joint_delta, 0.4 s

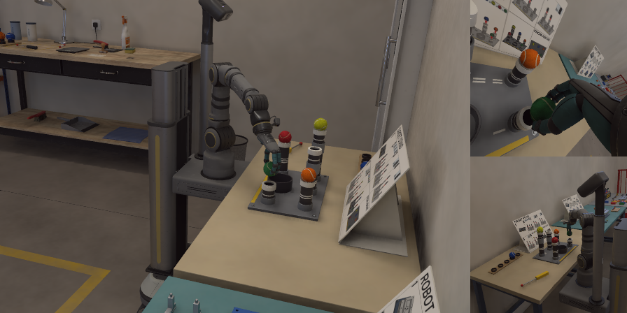R joints 29 -4 -22 108 -2 39 0, 339 -330 133, 0 0 -100, 64 -77 0, 42, tips 13 10 105, 18 65 105, 3 64 105. Torso joints 355. Base. Camera 585 -1716 701, -24 90 -36, 96 28 5

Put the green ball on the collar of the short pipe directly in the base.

R501514496546509442493485t501518497i499489498m500494499
